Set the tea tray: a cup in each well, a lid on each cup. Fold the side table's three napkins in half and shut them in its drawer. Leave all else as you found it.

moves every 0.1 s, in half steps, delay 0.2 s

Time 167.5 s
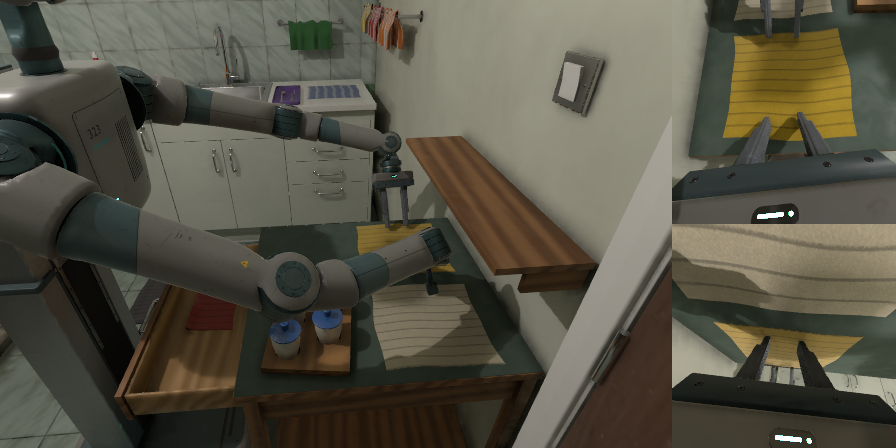C533 R553664458502572570400500503050e478602367 L550665505509585448401500484050e461586538

R496502504 L496504493
R497502506 L497504491
R497502506 L497504491
R497504503 L497504491
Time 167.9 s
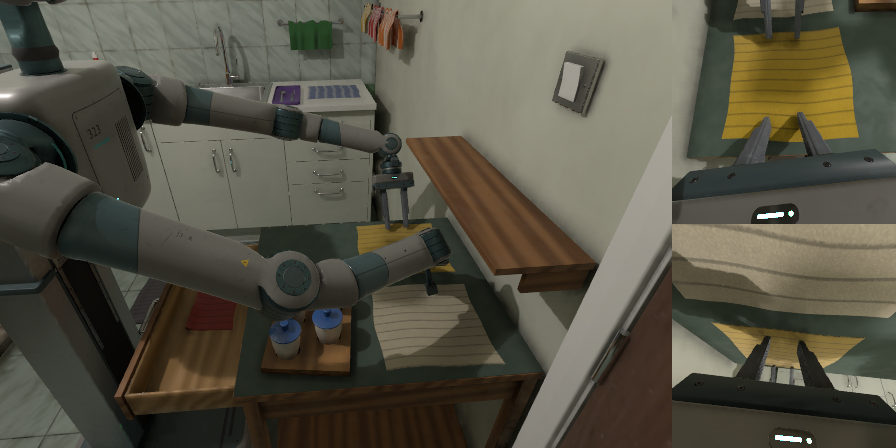C533 R553665459502572570400500503050e478602368 L550666504509585448401500484050e461587538

R497504503
R497504503
hold
L496504496
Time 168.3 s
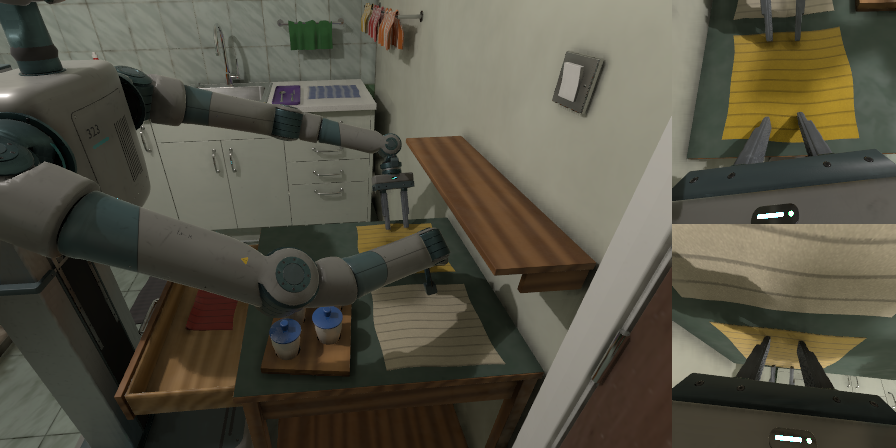C533 R553665459502572570400500503050e478602370 L550666504509585448401500484050e462587537

hold
hold
R499504501500500500492 L496504496499500501492
hold
R497504500500500500490
